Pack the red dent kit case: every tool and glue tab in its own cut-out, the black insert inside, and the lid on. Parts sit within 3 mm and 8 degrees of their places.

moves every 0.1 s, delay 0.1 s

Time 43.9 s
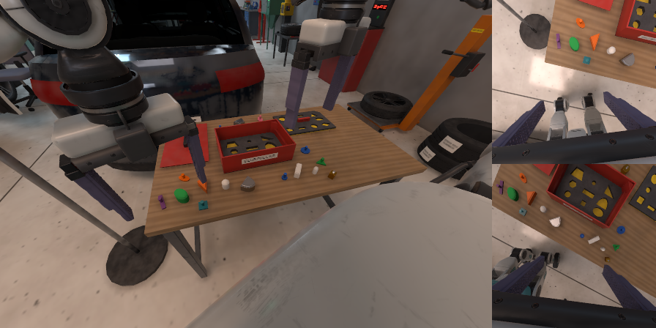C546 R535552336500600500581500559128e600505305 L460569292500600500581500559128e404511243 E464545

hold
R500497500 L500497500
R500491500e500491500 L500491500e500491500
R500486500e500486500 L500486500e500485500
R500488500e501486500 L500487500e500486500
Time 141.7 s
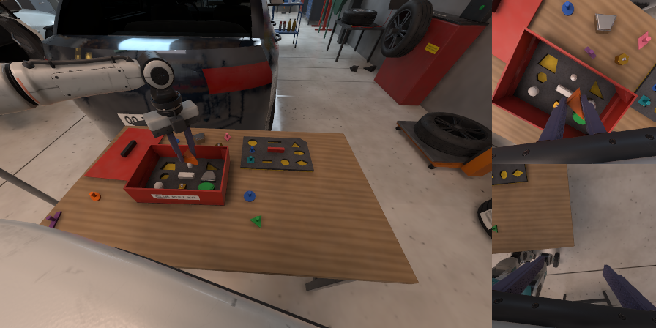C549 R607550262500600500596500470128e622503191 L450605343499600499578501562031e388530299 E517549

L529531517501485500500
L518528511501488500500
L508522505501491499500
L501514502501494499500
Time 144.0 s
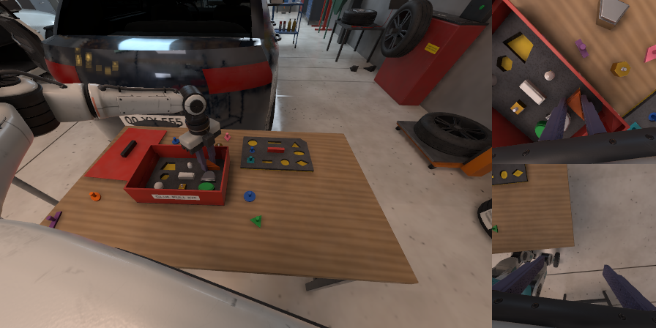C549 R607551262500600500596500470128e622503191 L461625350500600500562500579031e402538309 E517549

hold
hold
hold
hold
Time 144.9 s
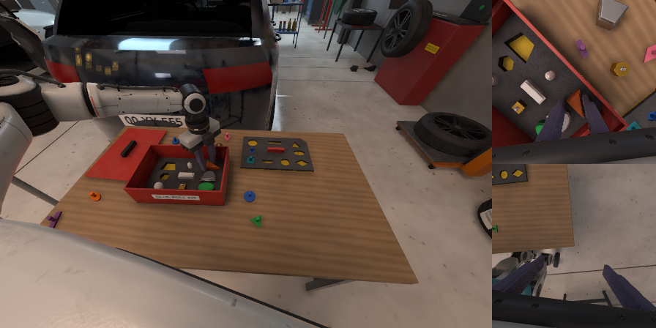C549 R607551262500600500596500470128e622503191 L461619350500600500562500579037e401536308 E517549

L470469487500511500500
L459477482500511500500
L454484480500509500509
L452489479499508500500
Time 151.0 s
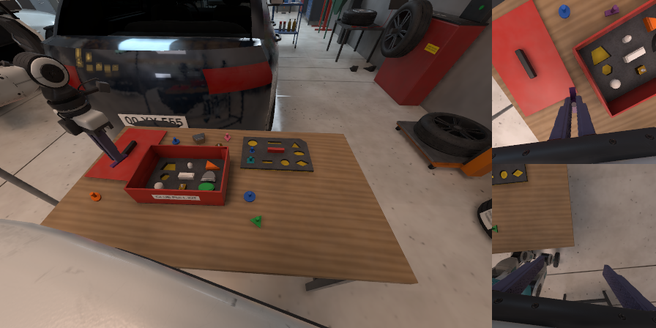C549 R607551262500600500596500470128e622503191 L393602342500600499590500457011e367535272 E517549

L540498536501512500500
L540499536501512500500
L539501536501512500500e532494537
L539503535501512500500e535494535
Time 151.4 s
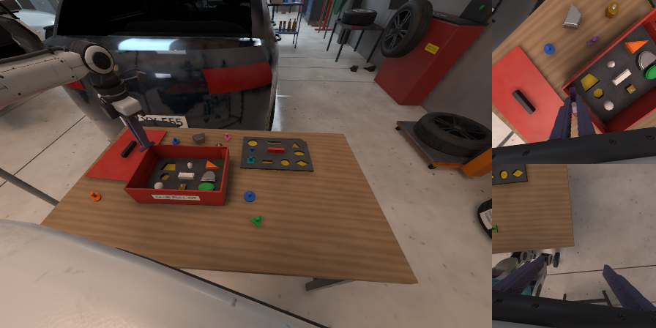C549 R607551262500600500596500470128e622503191 L411601358500600500581500441011e378533290 E517549

L539505536501514500500e539496533
L538507535501515500500
L536510533501516500500
L531514529501518500500
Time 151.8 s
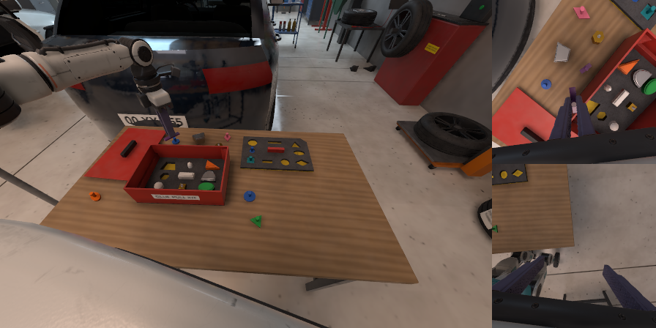C549 R607551262500600500596500470128e622503191 L428603373500600499567500426011e396531305 E517549

L522519520501518500500
L513523512501516500500
L505525506501509500500
L501524502
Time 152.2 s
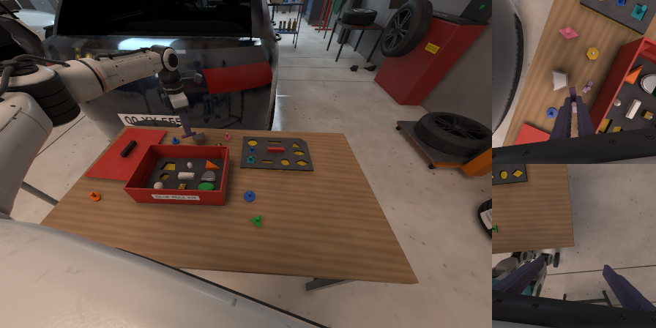C549 R607551262500600500596500470128e622503191 L439611382500600500546500411011e411536313 E517549

L499516500
hold
hold
hold
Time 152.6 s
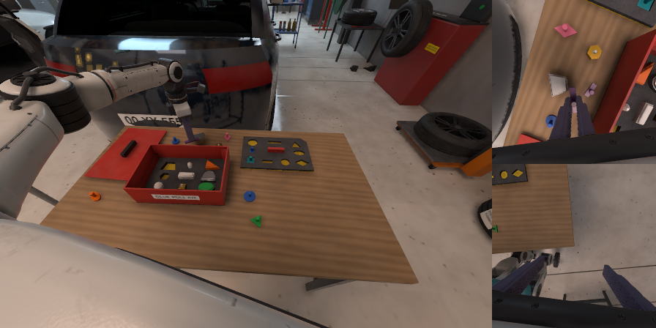C549 R607551262500600500596500470128e622503191 L439618383500600500544500410011e412539313 E517549

hold
B500500499
B500500492
B500500479
L502500500 B500500465
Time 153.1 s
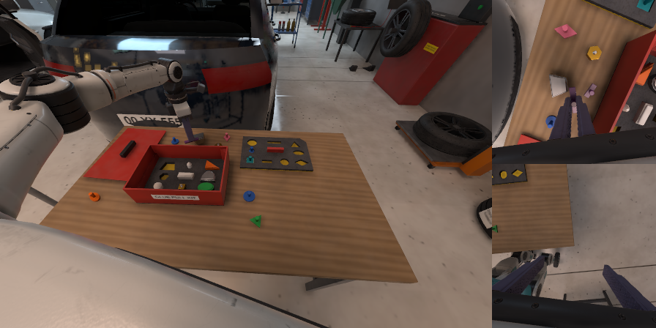C549 R607550262500600500596500470128e622503191 L439618383500600500544500410011e412539313 E517549

R501500499 B501500452
L501500501 B501500441
R501500499 L501500501500501500500 B501500433
B501500429
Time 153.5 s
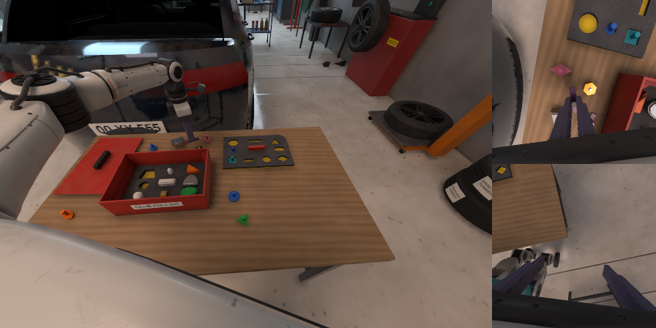C549 R607550262500600500596500470128e622503191 L439618383500600500544500410011e413539313 E517549

B502500429
B502500432
B501500437
L500500500501500500500 B500500446
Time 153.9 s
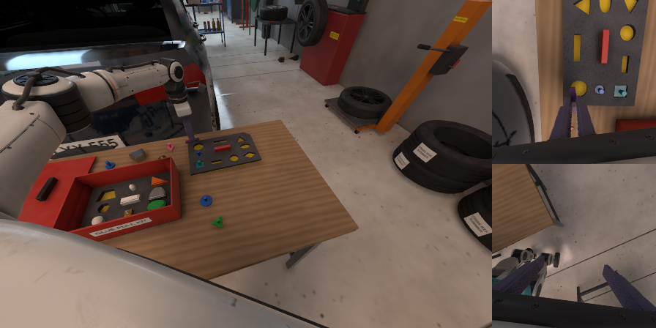C549 R607551262500600500596500470128e622504191 L439618383500600500543500410011e413539313 E517549

B501500457
R499500500 L498500500 B501500470
B500500485
R499500502 L498500500
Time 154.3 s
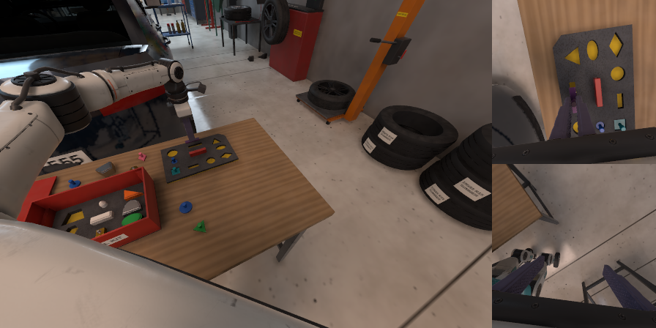C549 R607551262500600500596500470128e622504191 L439618383500600501543501410011e412539313 E517549

hold
hold
hold
hold
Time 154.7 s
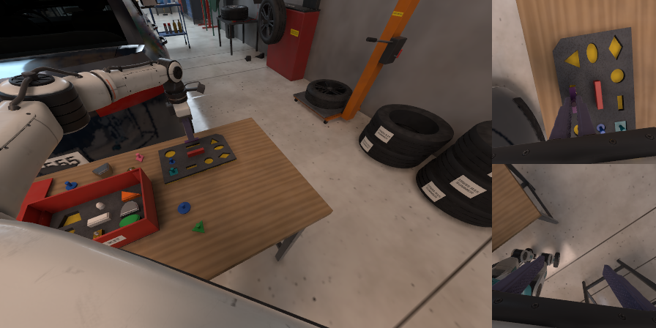C549 R607550262500600500596500470128e622503191 L439618383500600501543501410011e412539313 E517549

hold
hold
L499507500
L498513500
L498512500
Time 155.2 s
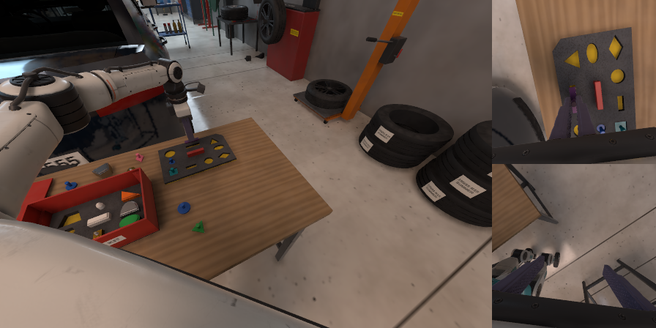C549 R607551262500600500596500470128e622503191 L439619383500600501543501410011e412540313 E517549

L499506500
L500502501
hold
L501500500
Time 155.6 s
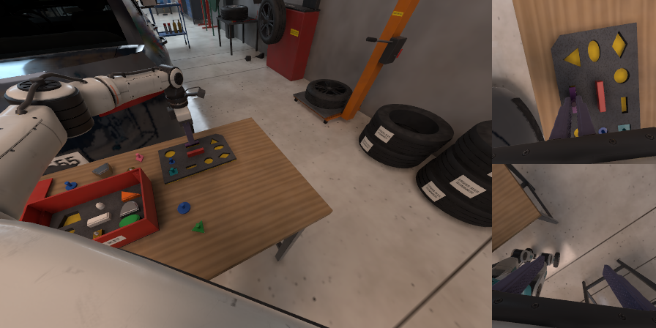C549 R607551262500600500596500470128e622503191 L438622383500600501543501410011e412542313 E517549

hold
hold
hold
L499502500
L499504500500499500500
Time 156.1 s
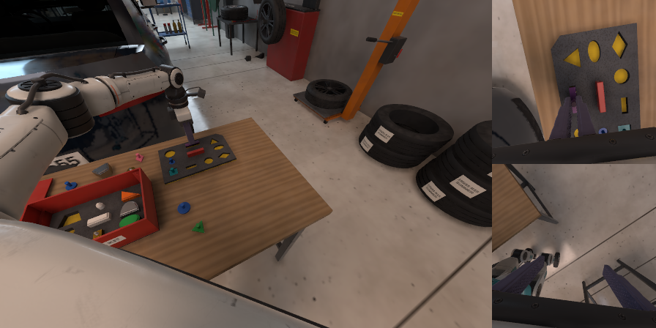C549 R607551262500600500596500470128e622503191 L438622383500600501543501410011e412542313 E517549

L500506500
L501506500
L500506500
L500505500
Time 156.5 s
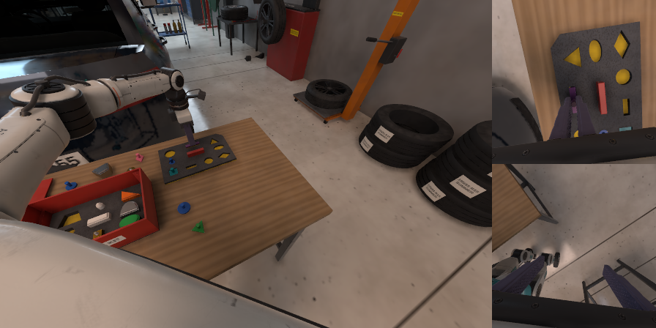C549 R607551262500600500596500470128e622503191 L438625383500600501544501410011e413543313 E517549

hold
hold
hold
L499502500
L499503500500500500515
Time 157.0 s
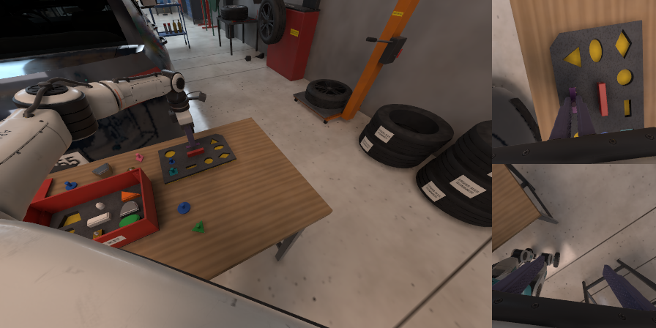C549 R607551262500600500596500470128e622503191 L438626383500600501544501410011e413543313 E517549

L500502500500500500509
hold
hold
hold
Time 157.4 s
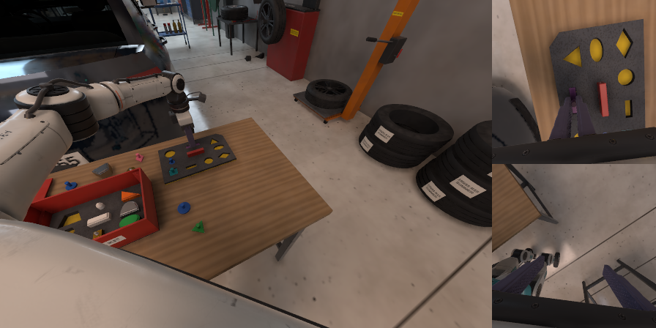C549 R607551262500600500596500470128e622503191 L438627383500600501544501410015e413544313 E517549

hold
hold
hold
L496489499500504500500
L489479497500509500500
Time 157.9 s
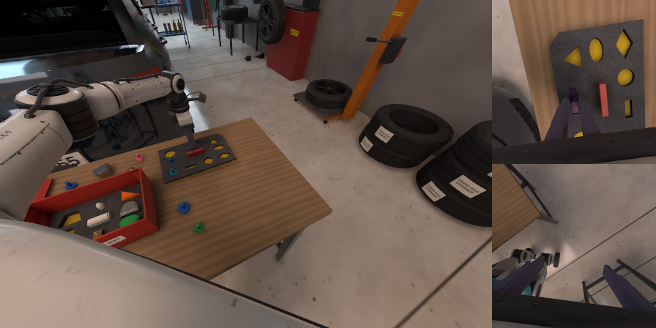C549 R607551262500600500596500470128e622503191 L438626383500600500543501410020e413544313 E517549

L476476492500512500500
L464479488499513500526
L456485487499513500500
L454492486500512500500e468494483
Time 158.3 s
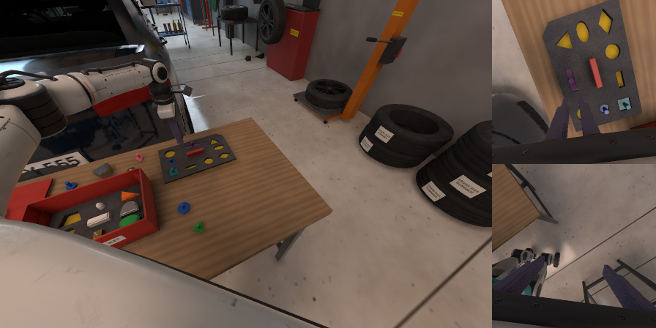C549 R607551262500600500596500470128e622503191 L426617379500600501526501403020e403539309 E517549

L453497485500511500500e469495480
L453500485500511500500e473496482
L453503485499511500500
L454505486499511500500
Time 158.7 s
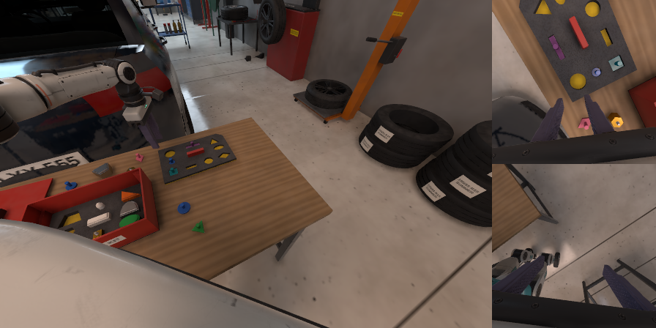C549 R607551262500600500596500470128e622503191 L405615373500600501508501400046e389537301 E517549

L456508486500512500500
L461510488500513500500
L474509492500511501500
L488506497500508501500
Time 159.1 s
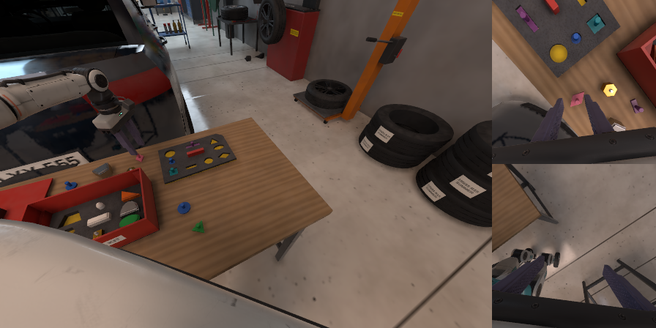C549 R607550262500600500596500470128e622503191 L387619367500600500490500401046e382538294 E517549

L495503499500505500500
L498502499500502500500
hold
hold
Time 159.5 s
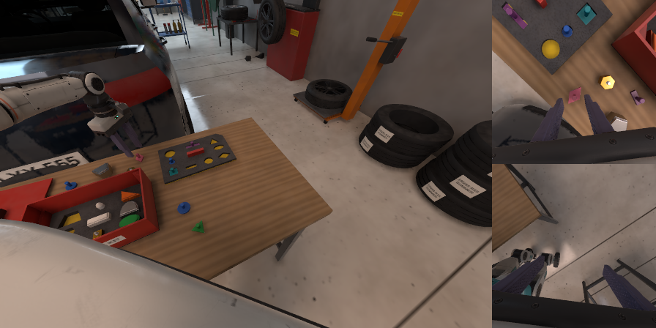C549 R607550262500600500596500470128e622503191 L385620366500600500483500401046e380539293 E517549

hold
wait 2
L500508500
L501517500
L500518500
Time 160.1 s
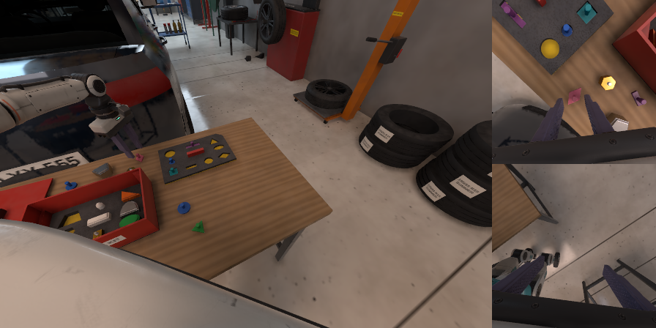C549 R607551262500600500596500470128e622503191 L385623366500600500484500401046e381539293 E517549

L500514500
L500508500
hold
L500500500
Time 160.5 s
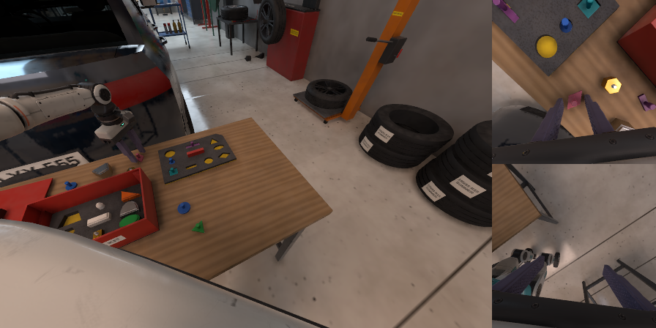C549 R607550262500600500596500470128e622503191 L385628366500600500484500401046e382542294 E517549

L500500500500500500460
L500500500500500500460
L500500500500500500460
hold
L500500500500500500463
hold
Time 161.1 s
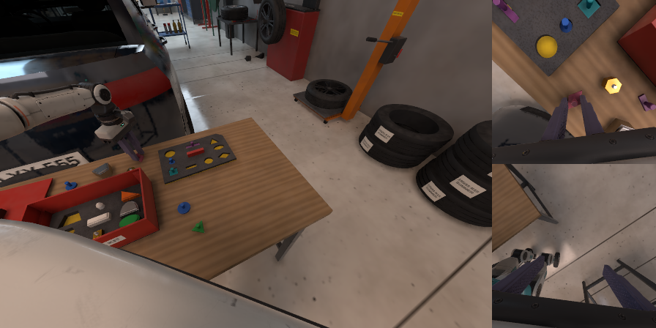C549 R607550262500600500596500470128e622503191 L385628366500600500484500401016e382542294 E517549

L500500500
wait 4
L502492500500496500500
L505484500500491500500
L512481500500486500500
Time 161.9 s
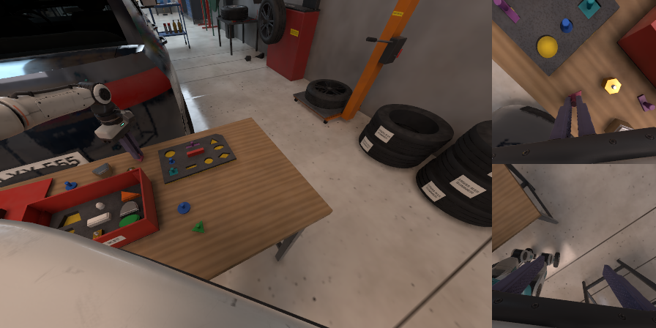C549 R607550262500600500596500470128e622503191 L385627366500600500486500401011e381541293 E517549

L521482500499483500500
L531484501500482500500e503492505
L539487500500481500500e505492506
L545489500500481500500
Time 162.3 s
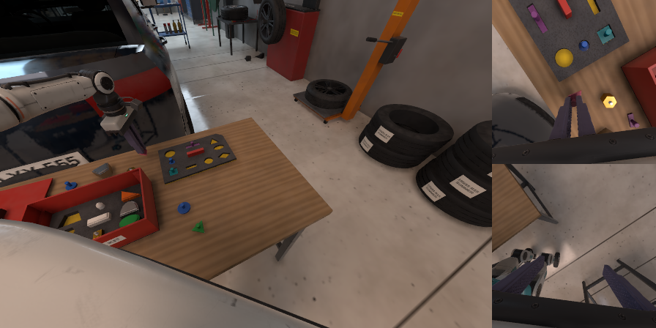C549 R607550262500600500596500470128e622503191 L394619367500600501510501401011e381538293 E517549

L550492500499482499500
L553494501500483499500
L554496501500483500500
L554498501500483500500e521497518
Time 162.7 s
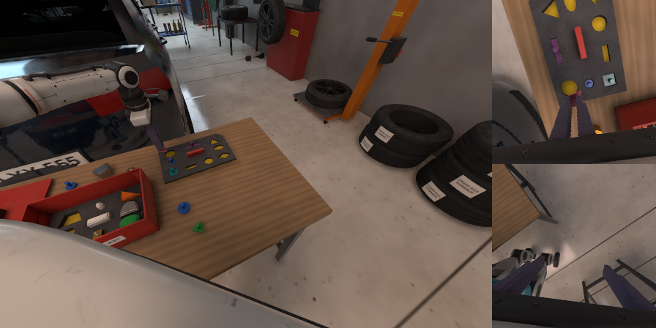C549 R607551262500600500596500470128e622503191 L416615367500600501537501407011e386537298 E517549

L554500501500483499500e524497518
L554501500500483499500e526499519
L554503500500483499500e530501519
L553504501500483499500
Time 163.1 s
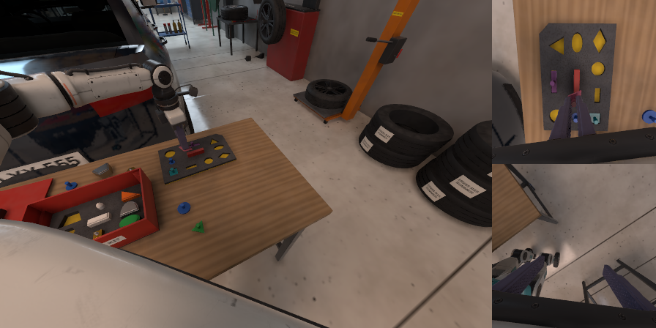C549 R607551262500600500596500470128e622503191 L440615367499600500560501420011e397536306 E517549

L552506501500482500500
L547507501500481500500
L541508501501482500500
L533510501501482499500
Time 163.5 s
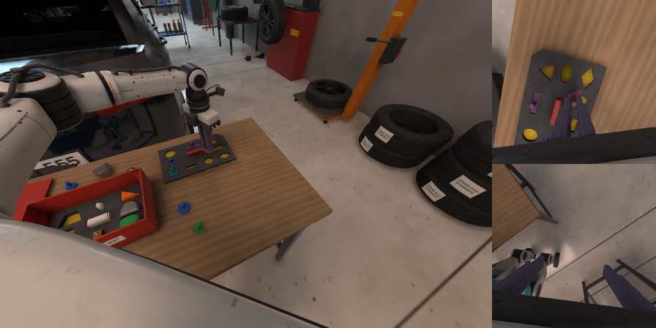C549 R607551262500600500596500470128e622503191 L462617367499600500579501439011e412538313 E517549

L525511500500482499500
L514509500500486500500e513501503
L506506500500490500500
L502504500500494499500
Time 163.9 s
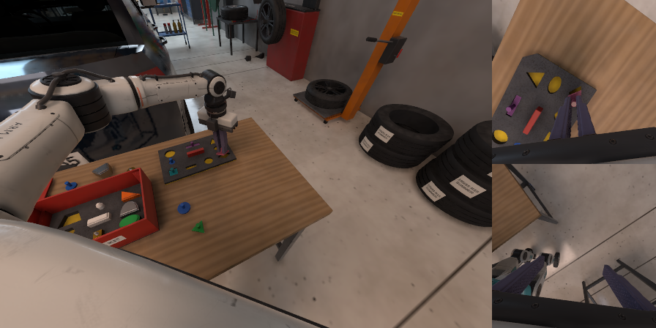C549 R607551262500600500596500470128e622503191 L473622367499600500592501461011e421540316 E517549

L501502500500497500500
hold
L500500500
hold
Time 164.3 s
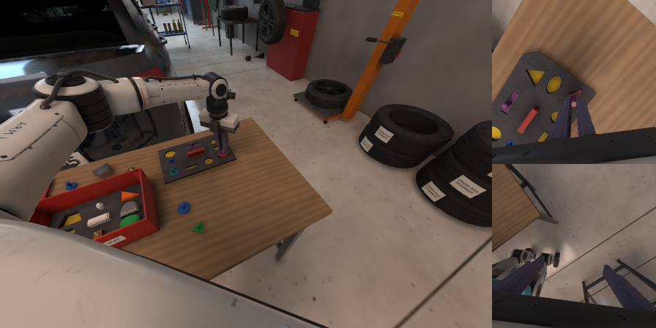C549 R607551262500600500596500470128e622503191 L474623367499600500594501467011e422540316 E517549

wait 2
L501502500
L501505501500500499500
L501506501
L500506500
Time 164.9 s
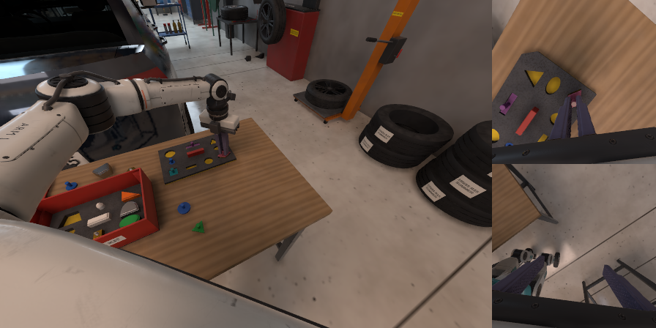C549 R607551262500600500596500470128e622503191 L474624368500600500594500467011e422541316 E517549

L500505500
L500504501
L500503500
L500501500
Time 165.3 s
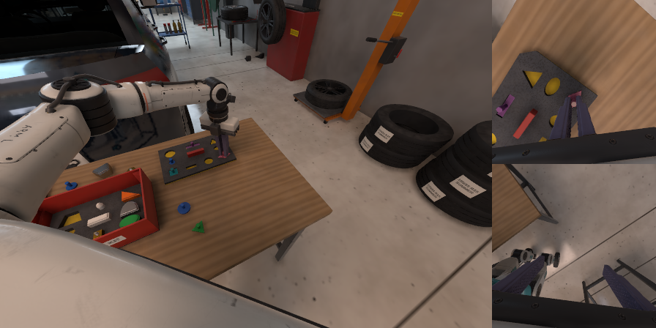C549 R607551262500600500596500470128e622503191 L474626368500600500594500467011e422542316 E517549

hold
hold
L500502500
L500503500500500500514
L500502500500500500509
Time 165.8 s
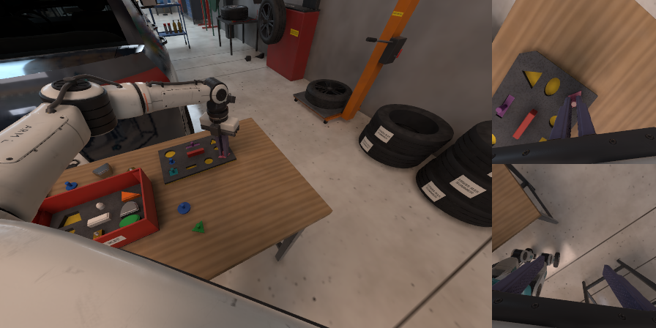C549 R607551262500600500596500470128e622503191 L474627368500600500594500467011e422543316 E517549

L500501500
hold
hold
hold
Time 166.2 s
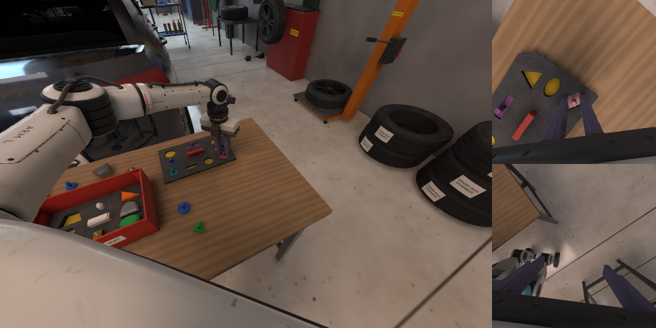C549 R607551262500600500596500470128e622503191 L474627368500600500594500467020e422543316 E517549

hold
hold
L499488495500502501500
L498476488499504501500
L495475473498506501500
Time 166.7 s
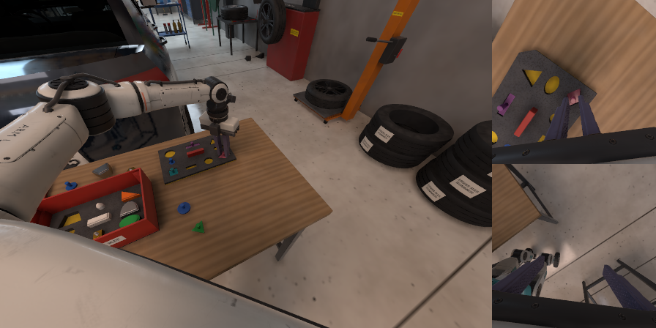C549 R607551262500600500596500470128e622503191 L474624366499600500593501464020e421542316 E517549

L492482457497507501526e470486492
L490488450497507501500
L490491447497506501500
L491494447498505501500
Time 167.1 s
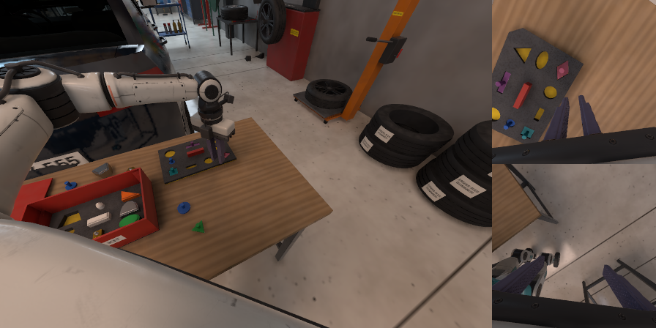C549 R607550262500600500596500470128e622503191 L470616348498600497589501455033e410536313 E517549

L490496447498505501500
L490498447497505501500e478495488
L491499447497505501500
L491501446497505501500
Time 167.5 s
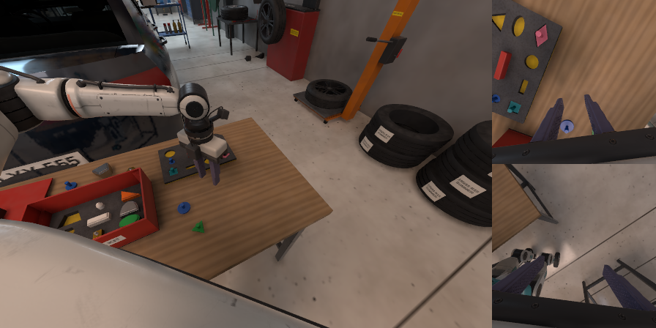C549 R607550262500600500596500470128e622503191 L466614325496600496586501448046e399534307 E517549

L490503447497505501500
L490506448497506501500
L491508451497506502500
L493511464497506502500
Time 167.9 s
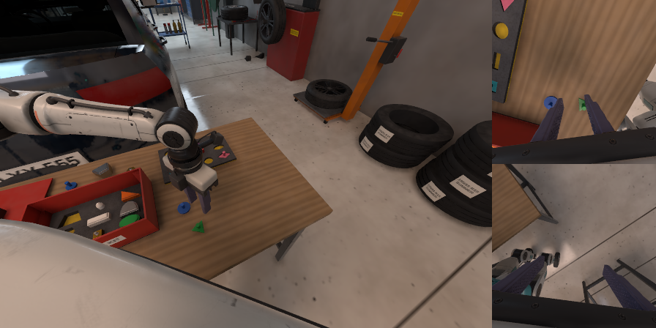C549 R607550262500600500596500470128e622503191 L462616302495600494581501441046e392536303 E517549

L496512478497506501500e501503501
L498509489
L499505495499502500500
L499502497
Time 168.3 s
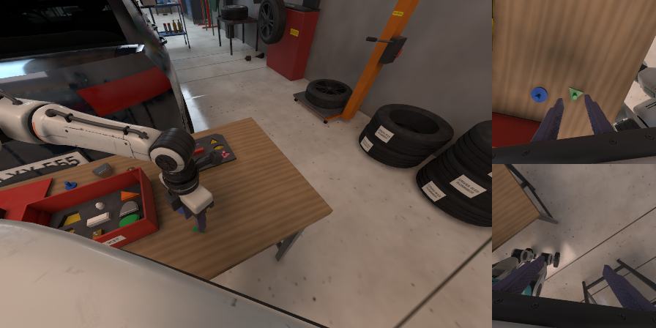C549 R607550262500600500596500470128e622503191 L460620293493599492577500436046e392537303 E517549

hold
hold
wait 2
L502508501500499501500
L503516501
